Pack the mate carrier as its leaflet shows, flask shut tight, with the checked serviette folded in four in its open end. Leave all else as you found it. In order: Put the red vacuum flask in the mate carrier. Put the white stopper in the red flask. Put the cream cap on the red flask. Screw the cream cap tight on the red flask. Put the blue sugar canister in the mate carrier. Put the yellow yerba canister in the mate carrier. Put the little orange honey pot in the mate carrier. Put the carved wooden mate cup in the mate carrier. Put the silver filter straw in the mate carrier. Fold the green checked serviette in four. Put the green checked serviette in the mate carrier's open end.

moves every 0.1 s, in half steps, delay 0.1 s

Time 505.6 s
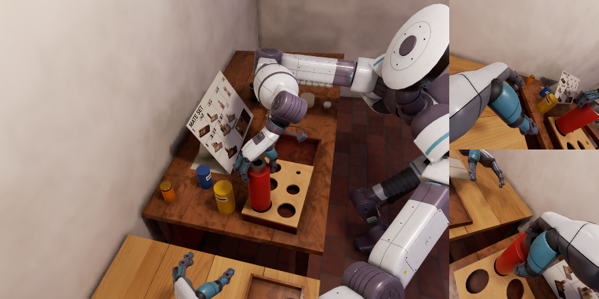C543 R502701429500600500403500474069t521513653i530602654m506603654e522667551 L461707352535542584592500462104t522504653i530380655m506380654e566716334

R504522500
R502532500
R502538498
R500538498e500512500
R500530500e500510500
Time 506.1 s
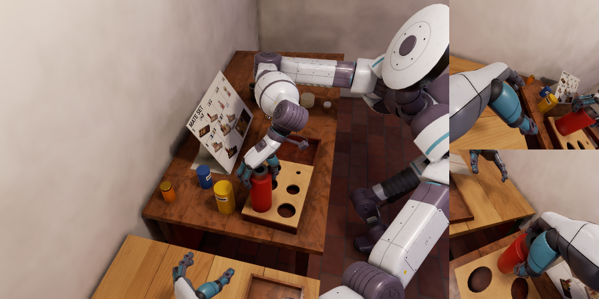C543 R502710429500600500403500474069t521513653i530602654m506603654e521672551 L461707352535542584592500462104t522504653i530380655m506380654e566716334

R500516500e500506500
hold
R500496500
hold
hold
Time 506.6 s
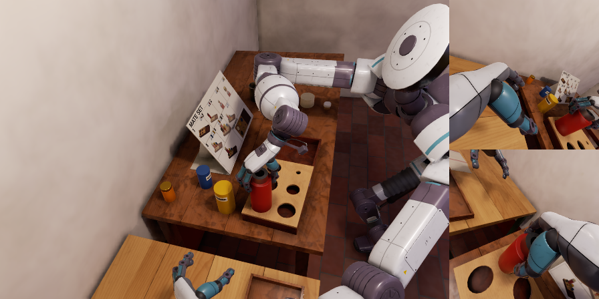C543 R502713429500600500403500474069t521513653i530602654m506603654e521673551 L461707352535542584592500462104t522504653i530380655m506380654e566716334

hold
R500498500t501516499i499489500m500494500
Rt501500500i500499500m500499500
Rt500499500i500501500m500501500
hold
R500498500t499500500i500501500m500501500
Rm500501500
Rt500495500i500504500m500505500
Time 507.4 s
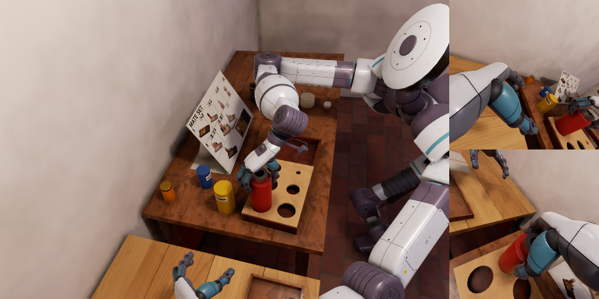C543 R502712429500600500403500474074t521510653i530605655m506605655e521673551 L461707352535542584592500462104t522504653i530380655m506380654e566716334

Rt500493500i500509500m500509500
Rt500491500i499511500m500511500
Ri499507500m500506500
Ri500502500
hold
Ri500499500
